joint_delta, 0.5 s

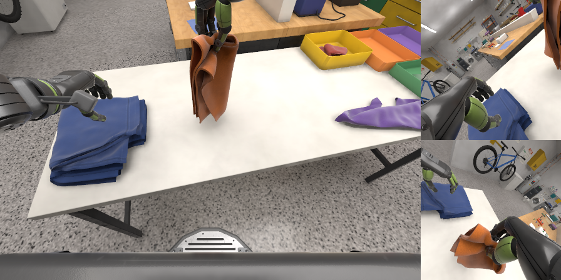R joints 122 28 -101 91 110 -55 13, 504 -4 299, 2 3 -100, 64 77 4, 8, tips 14 37 123, 21 60 125, 4 60 125, -12 57 122, -28 57 109. L joints 73 80 -59 144 51 -76 66, 415 264 196, 29 -1 -96, -96 0 -29, 46, tips 15 -17 124, 21 -77 126, 4 -77 125, -13 -78 121, -27 -79 110. Torso joints 351. Base. Head 0 55. Camera 94 1 509, 57 0 -82, 0 -100 0

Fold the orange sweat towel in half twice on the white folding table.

R567536438552431508674492t503515494i499490497m500495498r500498499l500500500 L501500501500502499499501t500500500i500500500m500500500r500500500l500500500 T499 B500500500
